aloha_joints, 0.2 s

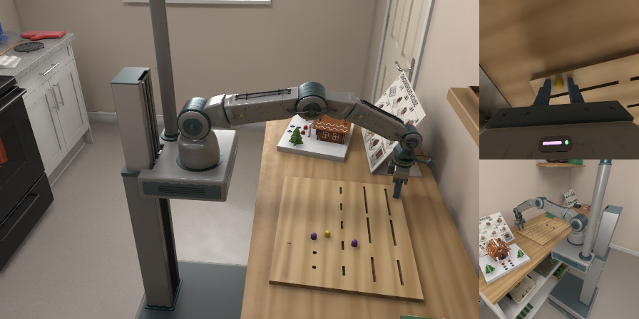R joints 2 72 10 46 -10 62 19, 760 20 32, 1 0 -100, -23 -97 0, 31. Torso joints 602. Base. Camera 359 -1272 984, -10 83 -55, 99 11 -1
[0.037, 1.254, 0.172, 0.811, -0.183, 1.082, 0.335, 0.29, 0.602, 0.000, 0.000, 0.000]

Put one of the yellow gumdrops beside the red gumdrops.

[0.036, 1.254, 0.172, 0.811, -0.183, 1.082, 0.335, 0.27, 0.602, 0.000, 0.000, 0.000]
